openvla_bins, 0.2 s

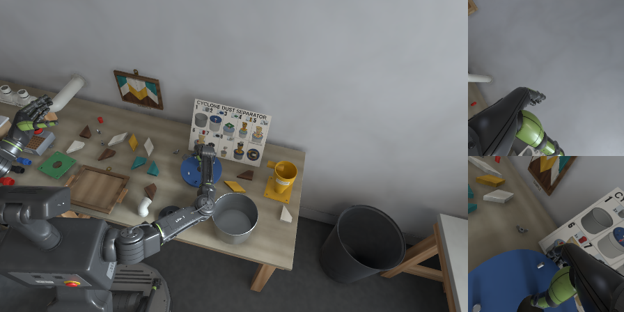R -191 15 1562, -9 57 82, -29 -80 52, 78, tips 16 2 125, 21 94 126, 4 96 126, -12 92 121, -27 93 108. L -593 -147 918, 85 -46 24, 52 74 -42, 96, tips 15 12 123, 21 -106 124, 4 -106 125, -13 -107 122, -28 -104 102. Base. Camera 1314, 7 -60 -80

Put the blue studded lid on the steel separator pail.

139 118 104 128 131 131 168 128 128 128 128 128 128 128 128 128 128 128 128 128 128 128 128 128 128 128 128 128 255 128 128 128 128 128 128 128 128 128 128 128 128 128 128 128 128 128 128
